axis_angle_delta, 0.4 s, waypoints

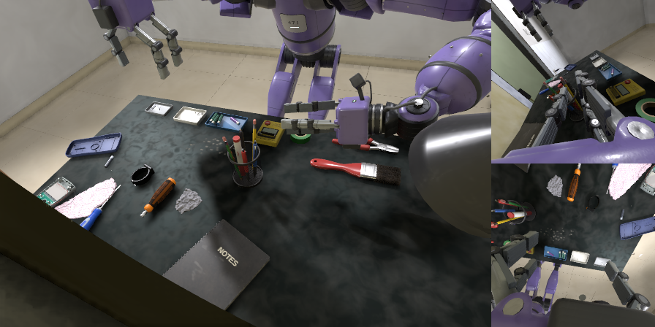R 627 -180 288, 0 0 -100, 0 -100 0, 128. L 583 153 165, 8 -98 -18, -94 -1 -33, 21. Camera 1075 308 592, -58 -35 -73, -40 91 -12

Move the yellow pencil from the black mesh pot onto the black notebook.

right position: 0.0 0.0 0.0
left position: 1.7 -3.6 -2.5; rotation: -0.68 0.43 0.60 26.6
